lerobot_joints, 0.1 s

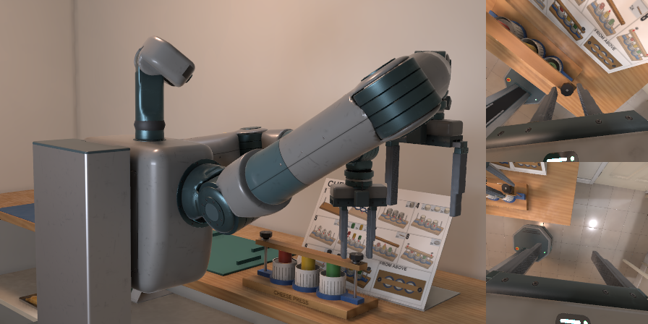R joints 17 119 4 120 -55 94 -152, 352 -482 330, 0 0 -100, 0 -100 0, 128. L joints 95 -11 -85 80 -86 94 -39, 511 -214 148, 0 0 -100, 76 -65 0, 50. Torso joints 705. Base. Camera -814 -1181 592, 69 71 -14, 72 -70 1
{"right_j1.pos": 16.9, "right_j2.pos": 119.0, "right_j3.pos": 3.9, "right_j4.pos": 120.3, "right_j5.pos": -54.8, "right_j6.pos": 93.7, "right_j7.pos": -151.9, "right_grip.pos": 100, "left_j1.pos": 95.0, "left_j2.pos": -11.0, "left_j3.pos": -85.2, "left_j4.pos": 80.1, "left_j5.pos": -86.1, "left_j6.pos": 94.5, "left_j7.pos": -38.9, "left_grip.pos": 39, "t1.pos": 705.1, "forward.pos": 0.0, "left.pos": 0.0, "turn_left.pos": 0.0}

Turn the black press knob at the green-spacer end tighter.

{"right_j1.pos": 16.9, "right_j2.pos": 119.0, "right_j3.pos": 3.9, "right_j4.pos": 120.3, "right_j5.pos": -54.8, "right_j6.pos": 93.7, "right_j7.pos": -151.9, "right_grip.pos": 100, "left_j1.pos": 94.8, "left_j2.pos": -10.8, "left_j3.pos": -85.1, "left_j4.pos": 80.2, "left_j5.pos": -86.1, "left_j6.pos": 94.2, "left_j7.pos": -39.0, "left_grip.pos": 15, "t1.pos": 705.1, "forward.pos": -0.1, "left.pos": -0.1, "turn_left.pos": 0.0}
